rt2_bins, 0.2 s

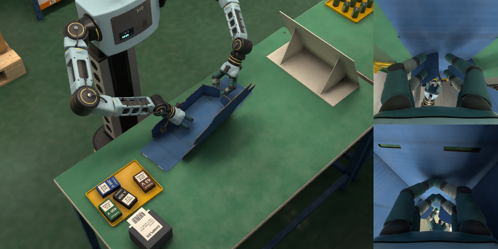R 440 13 825, 20 56 -80, -97 -2 -26, 0, tips 18 -7 130, 19 2 128, -19 5 131, -19 -5 131. L 409 237 846, 7 -62 -78, 99 12 0, 33, tips 19 25 131, 19 -25 131, -19 -25 131, -19 25 131. Base. Camera 1423 -817 2500, -46 39 -80, 65 76 -1

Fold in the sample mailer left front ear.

0 128 128 128 128 128 128 255 128 128 128 128 128 128 128 128 128 128 128 128 133 121 129 128 128 128 178 128 128 128 128 128 128 128 128 128 128 128 128 128 128 128
